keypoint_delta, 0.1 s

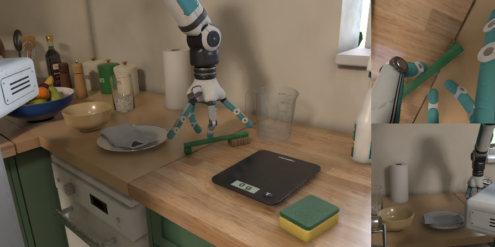R 42 331 896, 0 100 -1, -23 1 97, 42, tips 0 -29 146, 110 -36 132, 17 23 146, -17 23 147, -112 -36 129. Camera 390, -2 32 95, 100 5 0

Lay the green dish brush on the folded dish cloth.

R519500506502500495498501503t500500500i503499497m500500500r500500500l500500500
